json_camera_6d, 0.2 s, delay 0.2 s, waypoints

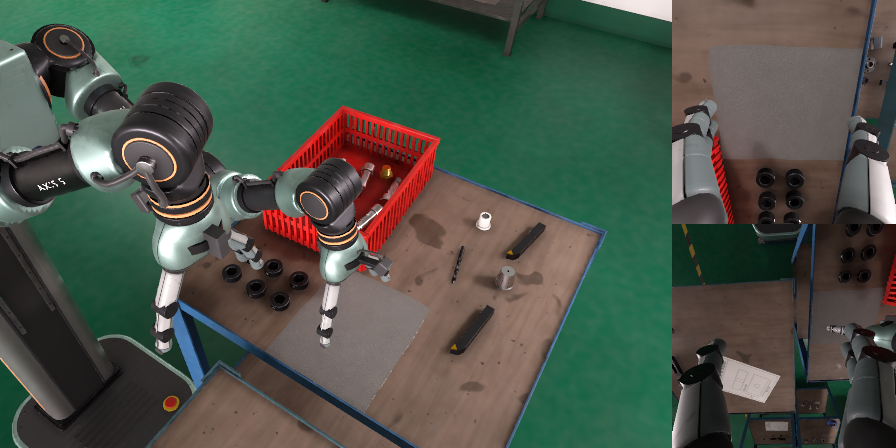R -150 84 649, 0 69 72, 55 -60 58, 126, tips 0 -75 146, 12 74 147, -12 74 147. L 29 132 901, 17 76 63, -57 59 -56, 126, tips 0 80 143, 12 -80 144, -12 -82 142. Camera 1788, 0 -69 -72
{"right": {"position": [-0.150, 0.084, 0.649], "rotation": [-0.833, -0.400, 0.382, 0.553, -0.602, 0.576], "gripper": 0.126, "thumb": [0.000, -0.075, 0.146], "index": [0.012, 0.074, 0.147], "middle": [-0.012, 0.074, 0.147]}, "left": {"position": [0.029, 0.132, 0.901], "rotation": [0.802, 0.267, -0.535, -0.574, 0.594, -0.564], "gripper": 0.126, "thumb": [0.000, 0.080, 0.143], "index": [0.012, -0.080, 0.144], "middle": [-0.012, -0.082, 0.142]}}

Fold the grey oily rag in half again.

{"right": {"position": [-0.149, 0.085, 0.650], "rotation": [-0.833, -0.399, 0.382, 0.553, -0.603, 0.576], "gripper": 0.126, "thumb": [0.000, -0.075, 0.146], "index": [0.012, 0.074, 0.147], "middle": [-0.012, 0.074, 0.147]}, "left": {"position": [0.029, 0.139, 0.909], "rotation": [0.811, 0.300, -0.502, -0.570, 0.600, -0.561], "gripper": 0.114, "thumb": [0.000, 0.070, 0.146], "index": [0.012, -0.058, 0.146], "middle": [-0.012, -0.061, 0.147]}}
